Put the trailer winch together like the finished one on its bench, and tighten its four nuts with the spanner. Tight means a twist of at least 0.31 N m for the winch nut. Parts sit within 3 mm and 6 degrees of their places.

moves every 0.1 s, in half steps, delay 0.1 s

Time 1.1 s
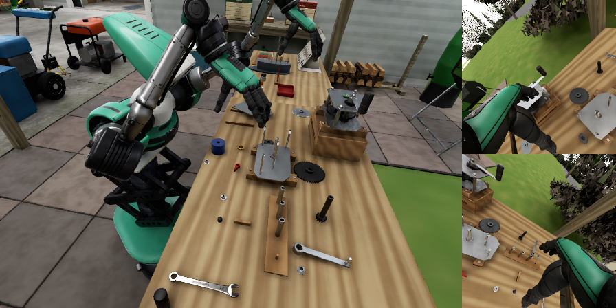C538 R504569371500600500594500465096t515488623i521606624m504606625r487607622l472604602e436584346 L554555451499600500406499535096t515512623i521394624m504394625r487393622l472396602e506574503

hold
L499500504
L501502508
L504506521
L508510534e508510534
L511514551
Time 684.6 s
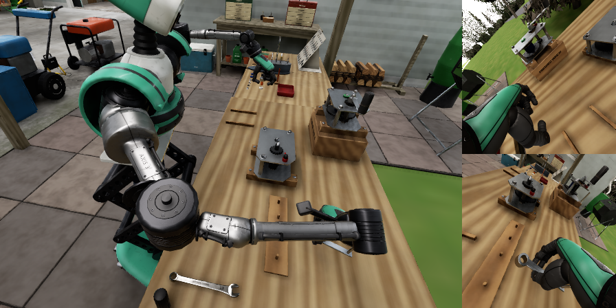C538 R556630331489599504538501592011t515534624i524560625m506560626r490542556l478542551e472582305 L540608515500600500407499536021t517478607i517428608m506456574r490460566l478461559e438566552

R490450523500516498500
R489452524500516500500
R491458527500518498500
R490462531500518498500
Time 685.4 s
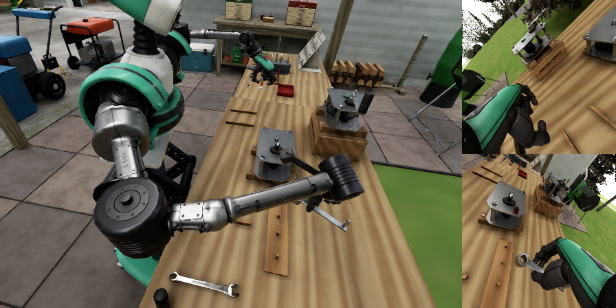C538 R552616343492600505560501580011t515534624i524560625m506560626r490542556l478542551e463577300 L540608515500600500407500536021t517478607i517428608m506456574r490460566l478461559e438566552

R487482546498526498500
R487482546498526498500
R487484548498526498500
R487484548498526498500
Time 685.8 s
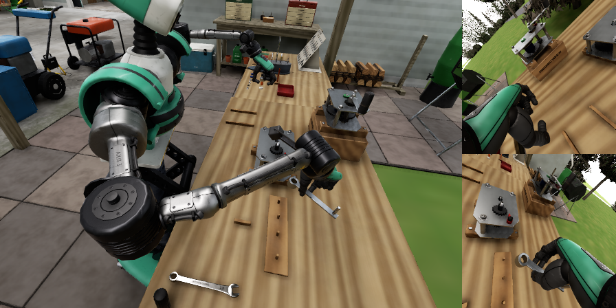C538 R549612352494600505574501567011t515534624i524560625m506560626r490542556l478542551e460575299 L540608515500600500407499536021t517478607i517428608m506456574r490460566l478461559e438566552

R487484548498526500500
R489482549498526500500
R487482546498528498500
R487482546498528498500
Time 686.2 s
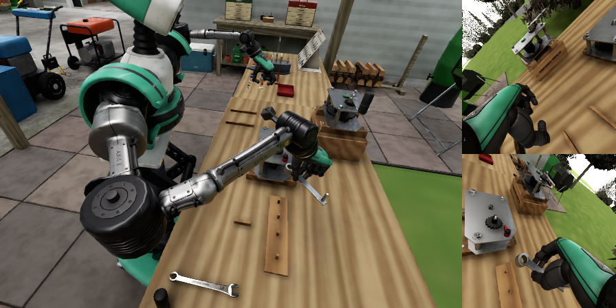C538 R547609362496600504585501552011t515534624i524560625m506560626r490542556l478542551e460575299 L540608515500600500407499536021t517478607i517428608m506456574r490460566l478461559e438566552

R485484546498526500500e521492508
R487484548498526500500
R487484546496526497500
R489486549498526498500
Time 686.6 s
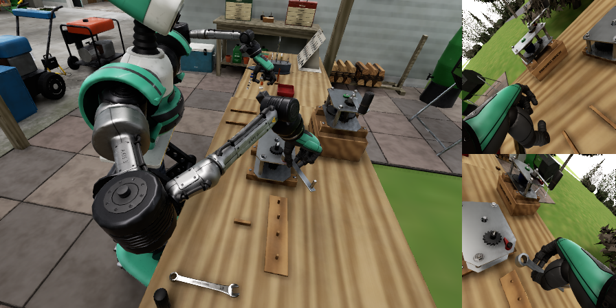C538 R544606373498600503595501533011t515534624i524560625m506560626r490542556l478542551e466574301 L540608515500600500407500536021t517478607i517428608m506456574r490460566l478461559e438566552

R490486545498526500500
R490490545498526500500
R490492543498526500500
R490496543498526500500
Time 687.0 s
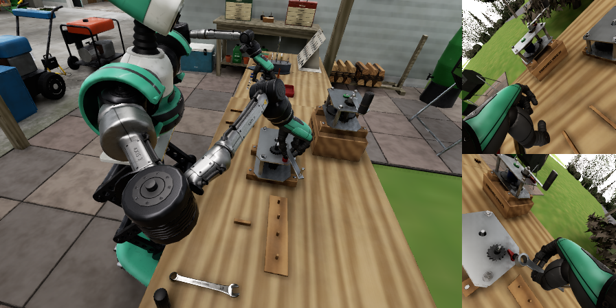C538 R542604381500600502599500517011t515534624i524560625m506560626r490542556l478542551e472574304 L540608515500600500407499536021t517478607i517428608m506456574r490460566l478461559e438566552

R490500541498526500500
R491504539498526500500
R493504537498526502500
R493504535498524502500
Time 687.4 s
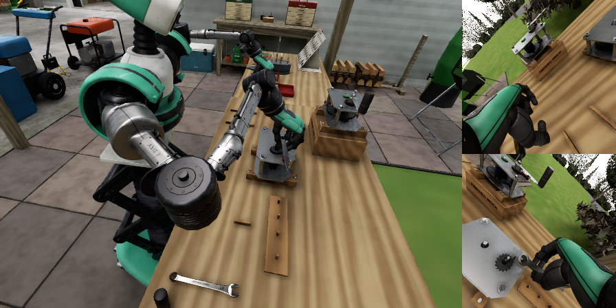C538 R541604389500600501600500498011t515534624i524560625m506560626r490542556l478542551e482574311 L540608515500600500407499536021t517478607i517428608m506456574r490460566l478461559e438566552

R494504531498520500500
R494504523498516500500e527494527
R497500516498512500500
R498500510500508500500
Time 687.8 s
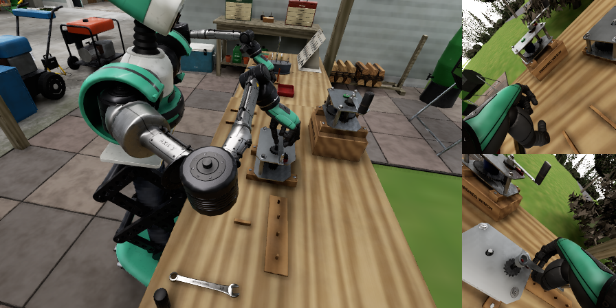C538 R539605395500600500599500484011t515534624i524560625m506560626r490542556l478542551e490574318 L540608515500600500407499536021t517478607i517428608m506456574r490460566l478461559e438566552

hold
hold
hold
hold
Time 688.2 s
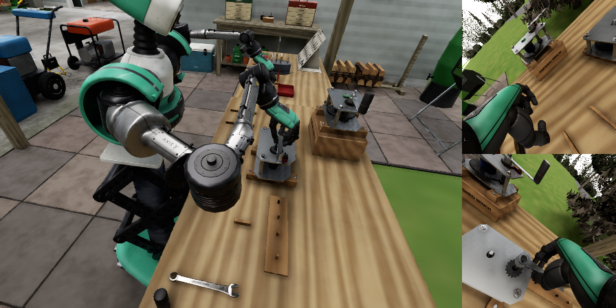C538 R539605396500600500598500482011t515534624i524560625m506560626r490542556l478542551e491574320 L540608515500600500407500536021t517478607i517428608m506456574r490460566l478461559e438566552

R498498500496500501500
R496498499494500501500
R496500499494498499500
R498502500494498499500
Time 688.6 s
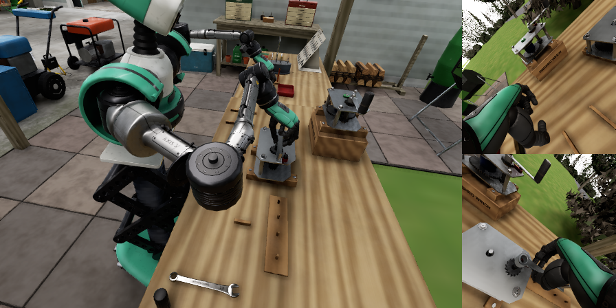C538 R539605396500600498598500482011t515534624i524560625m506560626r490542556l478542551e492574320 L540608515500600500407500536021t517478607i517428608m506456574r490460566l478461559e438566552

R498502500492500499500
R498502500492500499500
R498502500494500499500
R498504500494500499500
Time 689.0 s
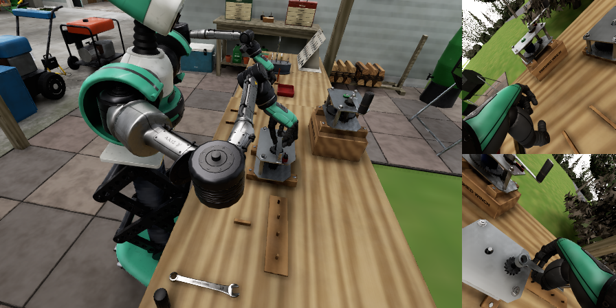C538 R539606395501600492598498482011t515534624i524560625m506560626r490542556l478542551e493573322 L540608515500600500407500536021t517478607i517428608m506456574r490460566l478461559e438566552

R498506500
R498508500
R498508500
R498508500
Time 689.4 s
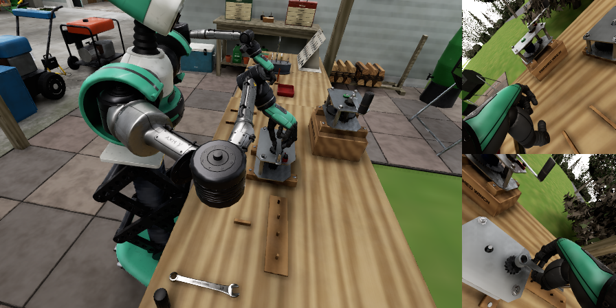C538 R538607395501600491598497482011t515534624i524560625m506560626r490542556l478542551e493574322 L540608515500600500407500536021t517478607i517428608m506456574r490460566l478461559e438566552

R500508500
R500508500
R500510500
R500510500
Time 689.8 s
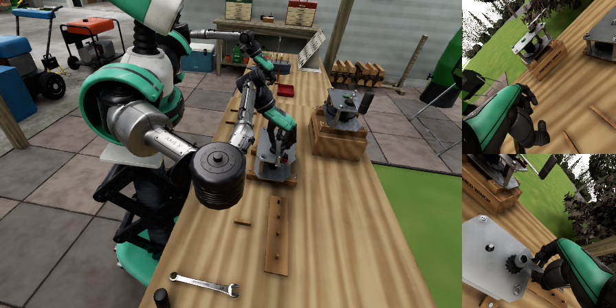C538 R538610395501600491598497482011t515534624i524560625m506560626r490542556l478542551e493575322 L540608515500600500407500536021t517478607i517428608m506456574r490460566l478461559e438566552

R500508500
R500508500
R498508500
R498508500
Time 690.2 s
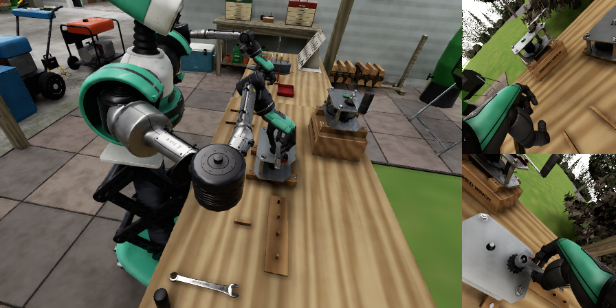C538 R539612395501600491598497482011t515534624i524560625m506560626r490542556l478542551e493576322 L540608515500600500407500536021t517478607i517428608m506456574r490460566l478461559e438566552

R500508500
R500508500
R500508500
R498508500
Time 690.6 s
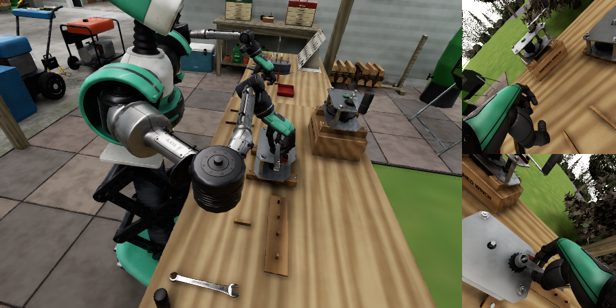C538 R538614395501600491598497482011t515534624i524560625m506560626r490542556l478542551e492577322 L540608515500600500407500536021t517478607i517428608m506456574r490460566l478461559e438566552

R498508500
R500506500
R500502500
hold
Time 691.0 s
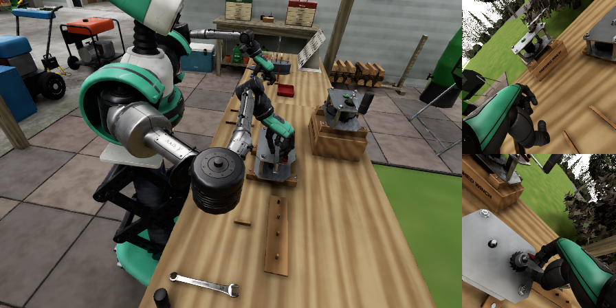C538 R538615395501600491598497482011t515534624i524560625m506560626r490542556l478542551e492577322 L540608515500600500407500536021t517478607i517428608m506456574r490460566l478461559e438566552

hold
R500500500t500508498i499495499m500496498
Rt499500500i500499500m500499500
Rt500499500i500501500m500501500
Rt500499500i500502500m500502500
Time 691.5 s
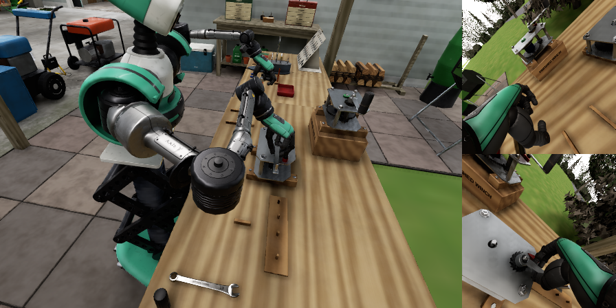C538 R538615395501600491598497482013t515532625i524560626m506560626r490542556l478542551e492577322 L540608515500600500407500536021t517478607i517428608m506456574r490460566l478461559e438566552

Rt500499500i500502500m500503500
Rt500498500i500503500
Rm500502500
Rr500499502l500499501
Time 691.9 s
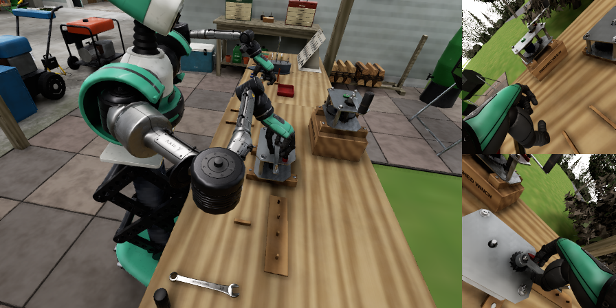C538 R538615395501600491598497482018t515530625i524564626m506563626r490542556l478542551e492577322 L540608515500600500407500536021t517478607i517428608m506456574r490460566l478461559e438566552

Rr500499504l501498503
Rl501498505
Rr500499506l500499505
Rl500499503
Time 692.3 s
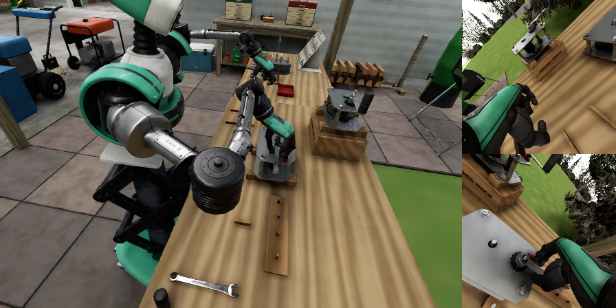C538 R538615395501600491598497482019t515530625i524564626m506564626r490541560l479540555e492577322 L540608515500600500407500536021t517478607i517428608m506456574r490460566l478461559e438566552

Rr500499505l500500502
Rr500500502l500500502
R500496500r500500502
R500488500
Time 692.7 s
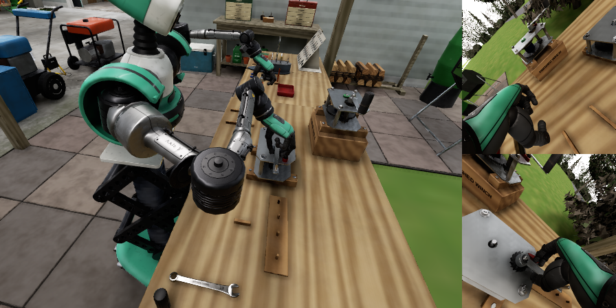C538 R538615395501600491598497482019t515530625i524564626m506564626r490540566l478539559e492577322 L540608515500600500407500536021t517478607i517428608m506456574r490460566l478461559e438566552

R500476500
R498460500l501500501
R500452490t500498500i500501500m501502500e497474493
R501454472502500500500
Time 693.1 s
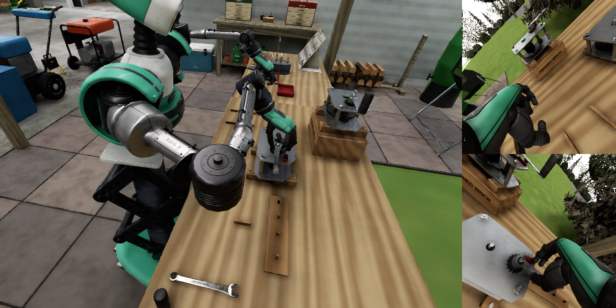C538 R538609395501600491598497482019t515530625i524564626m506564626r490540566l479539559e493576322 L540608515500600500407500536021t517478607i517428608m506456574r490460566l478461559e438566552

R504464448506502501500t500496500i500504500m500504500
R502480425508504501500t500496500i500504500m500504500
R502490411508504501500i500504500
R503494407508504501500t500495500i500505500m500505500
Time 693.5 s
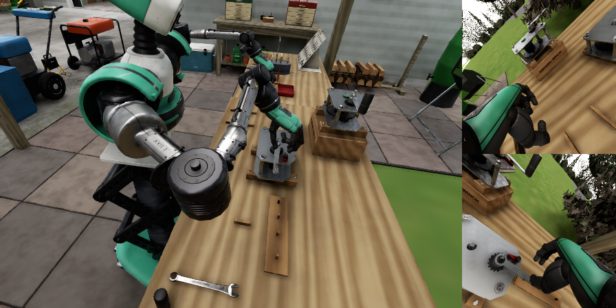C538 R539603384500600495598498481028t514525625i524568626m506569626r490540566l479539560e486573314 L540608515500600500407500536021t517478607i517428608m506456574r490460566l478461559e438566552

R501498409508504501500t501497500i500503500m500503500
R494504411506504501500t501495500i500505500m500505500
R485512414504502501500t500497500i500502500m500502500
R479520417502502500500t500496500i500503500m500503500
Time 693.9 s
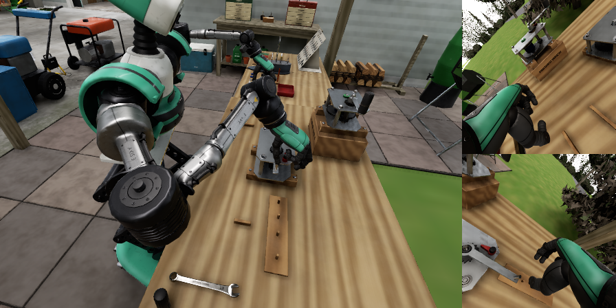C538 R538604365500600500598500478038t515521625i524573626m506574626r490540566l479539560e469573303 L540608515500600500407500536021t517478607i517428608m506456574r490460566l478461559e438566552

R474524418500502500500t500497500i500503500m500503500
R474526418500502500500t500497500
R474526418500502500500t500497500i500503500m500503500
R474526418500504500500
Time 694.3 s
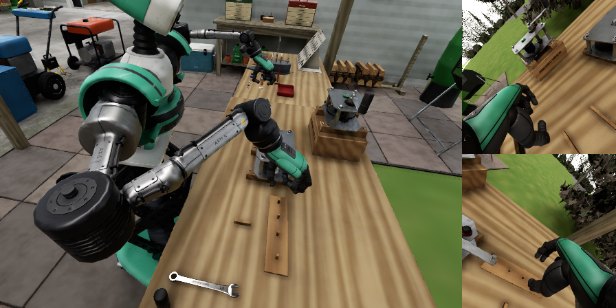C538 R534609348500600500597500477045t515517625i524577626m506577626r490540566l479539560e450571296 L540608515500600500407500536021t517478607i517428608m506456574r490460566l478461559e438566552

R472526418t500498500i500502500
R473526416
R473526416500502500500t500498500i500502500m500502500e424486506
R475526416
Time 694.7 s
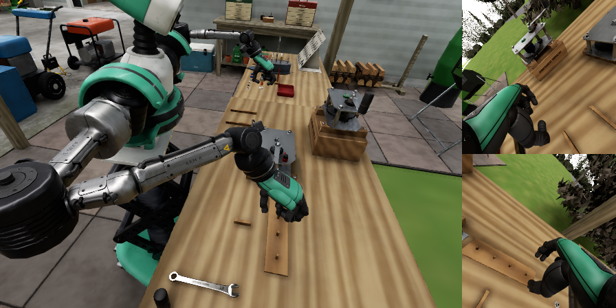C538 R527615329499600500597501475049t515515625i524579626m507579626r490540566l479539560e428565295 L540608515500600500407500536021t517478607i517428608m506456574r490460566l478461559e438566552

R477526416500502500500t500498500i500502500m500502500
R475526416500502500500
R474526418500504500500t500498500i500502500m500502500
R474524418
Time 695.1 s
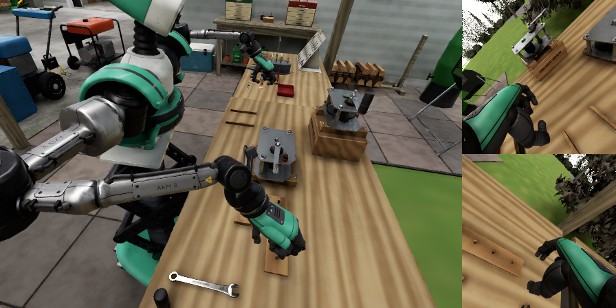C538 R523620314500600501597501474053t515513625i524581626m507581626r490540566l479539560e419563297 L540608515500600500407500536021t517478607i517428608m506456574r490460566l478461559e438566552

R474524420t500497500i500502500m500502500e466494510
R474526420500502500500
R479522427i500502500m500502500
R481522439498502500500
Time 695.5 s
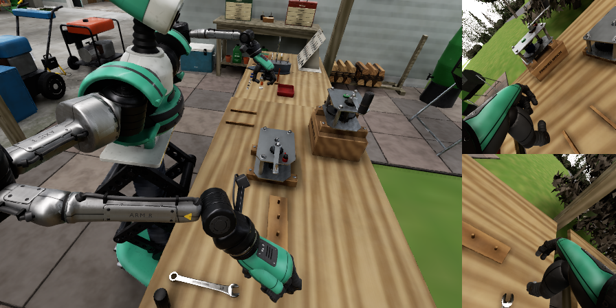C538 R517625296499600501596501472058t515510625i524583626m507583626r490540566l479539560e411561300 L540608515500600500407499536021t517478607i517428608m506456574r490460566l478461559e438565552

R486514457
R491508472500502500500
R495504485
hold
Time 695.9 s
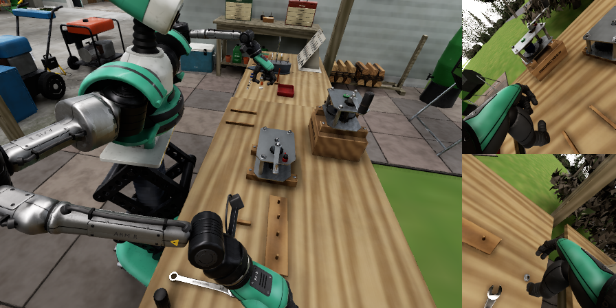C538 R515628289500600500596500472059t515510625i524584626m507584626r490540566l479539560e409560300 L540608515500600500407500536021t517478607i517428608m506456574r490460566l478461559e438566552

R500500498
hold
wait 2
Rm500500499
Rt501497500i499503500m499495498
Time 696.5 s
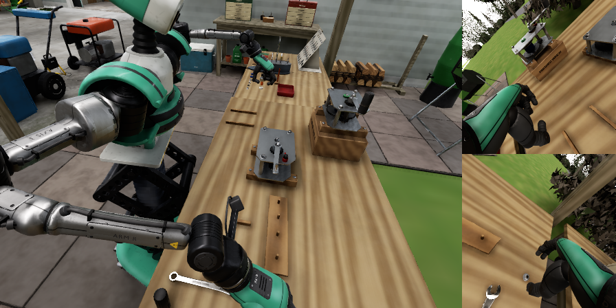C538 R515628289500600500596500471059t515510625i524584626m507584626r490540566l479539560e410560300 L540608515500600500407500536021t517478607i517428608m506456574r490460566l478461559e438565552

Rt500491501i496510501m498481489
Rt500484499i493517499m499463469
Rt500482498i493517497m500468460
Rm501483464
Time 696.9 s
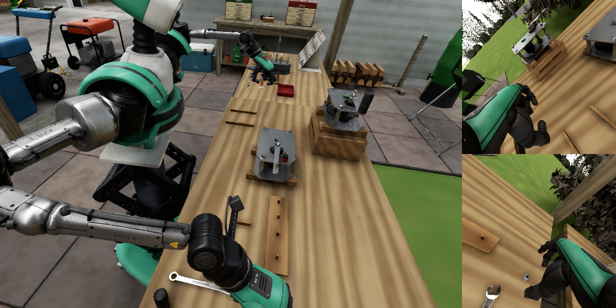C538 R515628289500600500596500471065t515494624i517601625m505548595r490540566l479539560e410560300 L540608515500600500407500536021t517478607i517428608m506456574r490460566l478461559e438565552

hold
Rm501499492
hold
hold
Rm500500499
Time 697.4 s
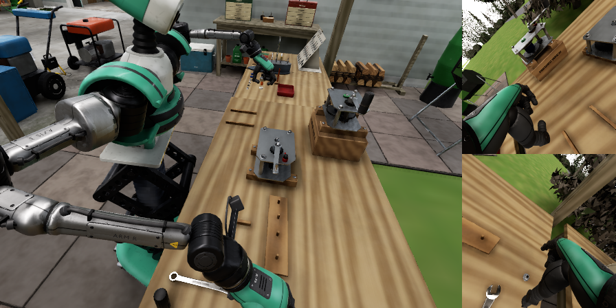C538 R515628289500600500596500471071t515488623i516606623m506543574r490540566l479539560e410560300 L540608515500600500407500536021t517478607i517428608m506456574r490460566l478461559e438565552

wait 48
R500500500t500502501i499498501
R498504498t500504502i499495502
R498510498t500504501
R499514496t500501500i500496501
R499518494500502500500t500505500i500496500
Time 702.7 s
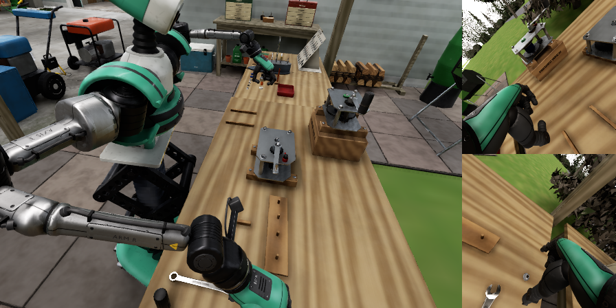C538 R515629288500600500596500471065t515492624i515602625m506543574r490540566l479539560e410560300 L540608515500600500407500536021t517478607i517428608m506456574r490460566l478461559e438565552

R497522493t500509500i500494500
R498524491t500511499i500490498
R496526491500502500500t500510495i500489492
R498528491t500511489i500488487
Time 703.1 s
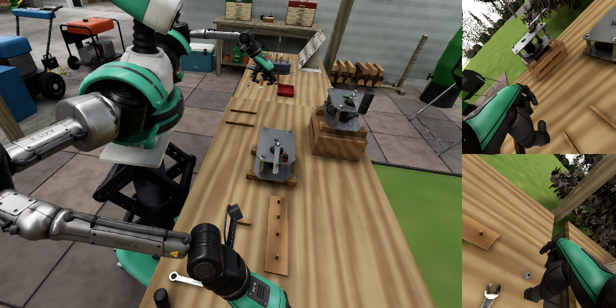C538 R515634287500600500596501471049t515503624i515590624m506543574r490540566l479539560e411561300 L540608515500600500407500536021t517478607i517428608m506456574r490460566l478461559e438565552

R498528491t500507490i500494490
R498528491500502500500t501509487i501493490e504510499
R498526491i501494494
R498528491t501510495i502491497
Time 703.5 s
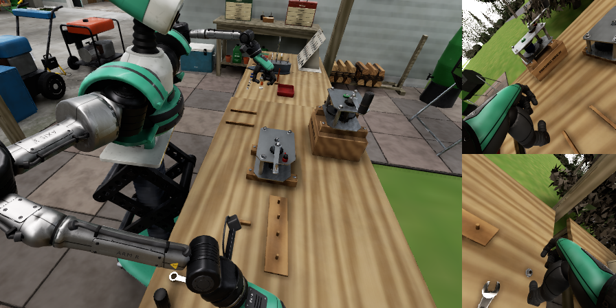C538 R514639285500600501595501469033t516513612i515580611m506543574r490540566l479539560e412561299 L540608515500600500407500536021t517478607i517428608m506456574r490460566l478461559e438566552

R498526491498502500500t500503499i501497499
R497528495t500505499i501496498m500500498r500500498l500500498
R498528498t500502500i500496500m500501500r500500499l499500500
R500528498t500502500m500500501l500500501
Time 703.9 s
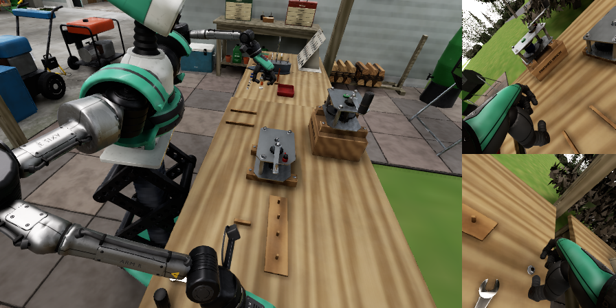C538 R514645284500600500595500468021t516522606i517572607m506544573r490540565l479539559e414563298 L540608515500600500407500536021t517478607i517428608m506456574r490460566l478461559e438566552

R500526500t500501500m500500501r500500501l500500501
R500522500i500499500
R500518500t501503499i501496498m500500499r500500499l500500499
R500512500t501501500i500499500m499500500r500501500l501500500
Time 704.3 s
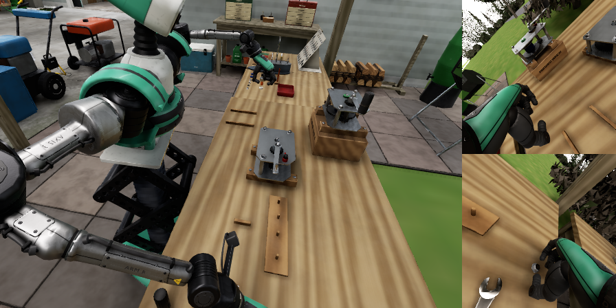C538 R514651284500600500595500468018t516523606i517568608m506544574r490540566l479539560e416563298 L540608515500600500407500536021t517478607i517428608m506456574r490460566l478461559e438566552

R498506500t500502500i500498500m499500500
R500502498i500502501m500500501r500500501
Rt500501500i500501500
R500500500
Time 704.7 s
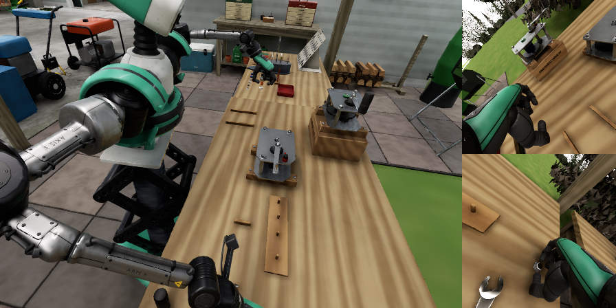C538 R514652283500600500595500468014t517526606i517567608m506543574r490541566l479539560e416564298 L540608515500600500407500536021t517478607i517428608m506456574r490460566l478461559e438566552

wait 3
R498502498
hold
R500504498
hold
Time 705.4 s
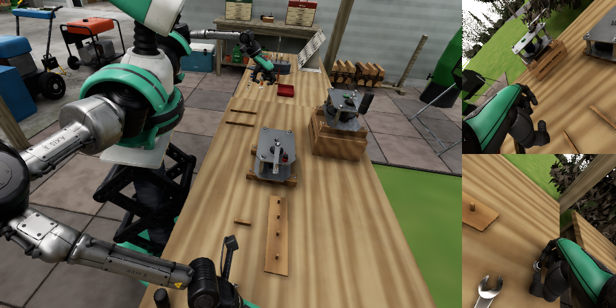C538 R514652283500600500595500468015t517526606i517568608m506544575r490540566l479539560e417564298 L540608515500600500407500536021t517478607i517428608m506456574r490460566l478461559e438566552

R500502500
R500502502
hold
hold
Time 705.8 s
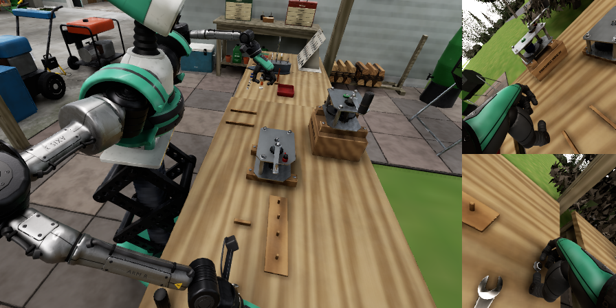C538 R514653283500600500595500468014t517526606i517568607m506544575r490540566l479539560e417564298 L540608515500600500407500536021t517478607i517428608m506456574r490460566l478461559e438566552

R500502500i499501501
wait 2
Rt500505500i500496501
hold
Ri500495500
Ri500495500
Rt500501500i500495500
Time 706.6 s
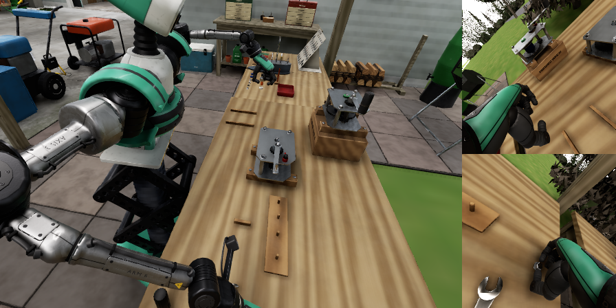C538 R514653283500600500595500468008t517530606i518564607m506544575r490540566l479539560e417564298 L540608515500600500407500536021t517478607i517428608m506456574r490460566l478461559e438566552

Rt500502500
Rt500499499i500499499m500500499r500500499l500500499
Rt501502498i501497498m500500497r500500497l500500498
Rl500500497
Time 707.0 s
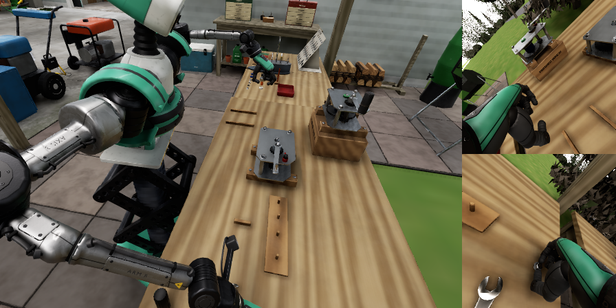C538 R514653283500600500595500468007t517530606i518561607m506544573r490540565l479539559e417564298 L540608515500600500407500536021t517478607i517428608m506456574r490460566l478461559e438566552

Rt501504499m500500497r500500497
Rt500503499i500496499m500500497r500500497l500500497
Rm500500497r500500497
Rm500500497r500500497l500500498
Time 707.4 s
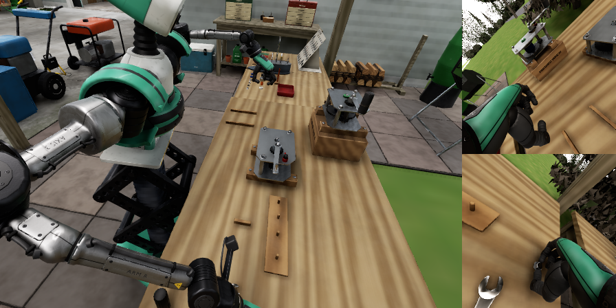C538 R514653283500600500595500468007t518531606i518562607m506544570r490540562l479539556e417564298 L540608515500600500407500536021t517478607i517428608m506456574r490460566l478461559e438566552

Rm500500497l500501498
hold
Rm500501497r500501498l500501498
hold
hold
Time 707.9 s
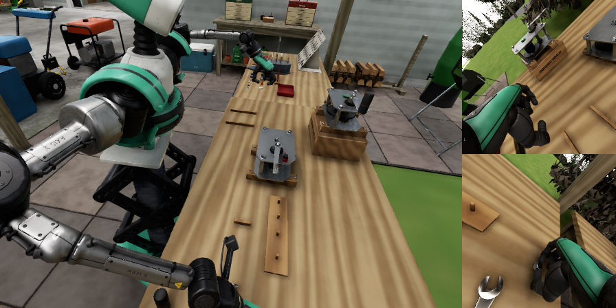C538 R514653283500600500595500468007t518531606i518562607m506544566r490540559l479540553e417564298 L540608515500600500407500536021t517478607i517428608m506456574r490460566l478461559e438566552

R498500500r499502499
R498496500
R500490498
R502486498
R500484500
